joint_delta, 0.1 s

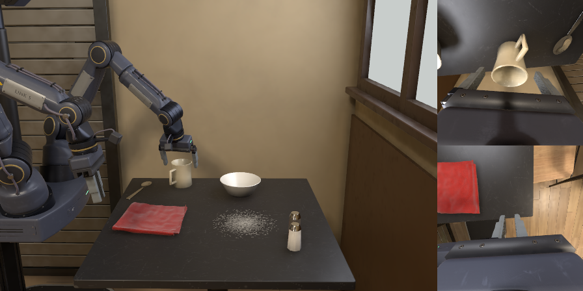R joints -20 -5 -34 116 -24 55 -5, 353 -349 923, 18 0 -98, 0 -100 0, 20. L joints -34 44 -24 93 -31 56 110, 507 168 832, 9 36 -93, -97 24 0, 110. Torso joints 411. Camera 687 -1366 1365, -2 96 -29, 100 2 -1

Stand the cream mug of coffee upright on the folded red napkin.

L520524494510494456504500
